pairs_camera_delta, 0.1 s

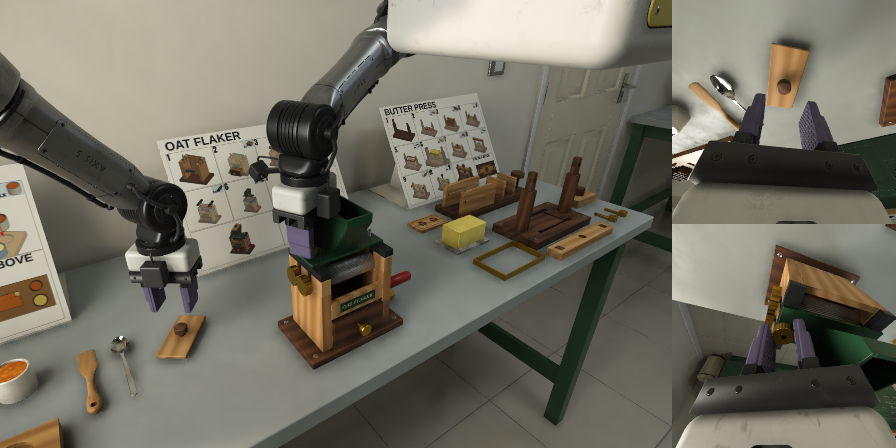R -42 29 623, 1 89 45, 48 -40 78, 25. L -266 124 672, 0 89 45, 100 1 -3, 44. Base. Camera 1349, -1 -89 -45

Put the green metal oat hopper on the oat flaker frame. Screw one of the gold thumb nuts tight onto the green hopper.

R: position x=+0 y=+1 z=+1 rotation rx=+0.2 ry=+20.0 rz=+10.2 grip=-3 | L: position x=+0 y=+0 z=+0 | base forward=+0 left=+0 turn_left=+0.0
